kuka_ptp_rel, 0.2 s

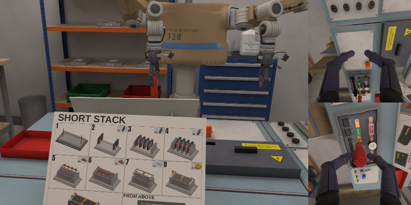R joints 127 7 -129 117 -45 19 -156, 325 -133 219, 0 0 -100, 99 -15 0, 37, tips 0 -27 146, 0 26 146. L joints 119 49 -119 117 -75 13 -25, 347 332 226, 0 0 -100, 100 0 0, 24, tips 0 20 146, 0 -20 146. Torso joints 628. Base. Camera 1551 25 537, -94 -12 -32, -13 99 1

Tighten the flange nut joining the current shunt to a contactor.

R: PTP_REL {A1 -0.07, A2 0.00, A3 -0.08, A4 -0.20, A5 0.00, A6 0.06, A7 -0.18}
L: GRIP(24.3)
